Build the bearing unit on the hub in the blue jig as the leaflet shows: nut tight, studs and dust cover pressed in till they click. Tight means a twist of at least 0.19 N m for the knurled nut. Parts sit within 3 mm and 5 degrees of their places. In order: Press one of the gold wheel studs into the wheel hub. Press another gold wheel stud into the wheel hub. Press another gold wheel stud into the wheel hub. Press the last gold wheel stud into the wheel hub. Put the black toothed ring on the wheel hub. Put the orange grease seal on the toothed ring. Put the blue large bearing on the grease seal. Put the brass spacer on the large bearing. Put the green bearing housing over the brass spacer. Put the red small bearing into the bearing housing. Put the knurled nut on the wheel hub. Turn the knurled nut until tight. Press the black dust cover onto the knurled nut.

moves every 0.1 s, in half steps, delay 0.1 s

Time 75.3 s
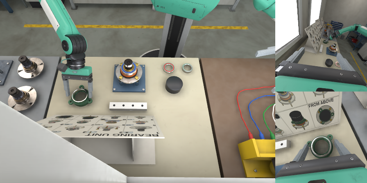C563 R436668331495578437400500508088e396595443 L588602319403525492491497600110e692638383

hold
R500498500500500500468
hold
hold
hold
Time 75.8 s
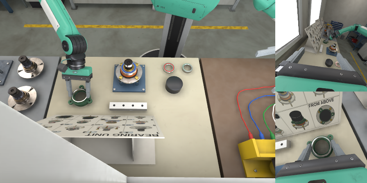C563 R436669331495578437400500508067e397595443 L588602319403525492491497600110e692638383

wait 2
R514472508500506500500
R529448515500512500500
R551426522498518499500
R567422528498522499500e512470474
R574420532499524502500e515464464
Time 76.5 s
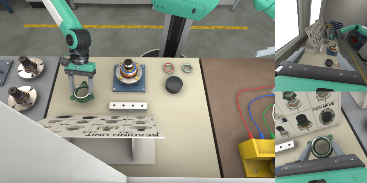C563 R441661333490578438401500516067e397592443 L588602319403525492491497600110e692638383

R577424534499524502500e521458456
R579428535500524500500
R579432538500526500500
R581434539500526500500
R582438540498524499500
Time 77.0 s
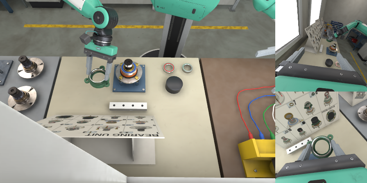C563 R461643342477578442407500537067e402582431 L588602319403525492491497600110e692639383

R586442543498524499500e553450427
R583452546499524502500e560448425
R578468547499522502500e563458427
R563488543500518500500e556476440
R540508536500514500500
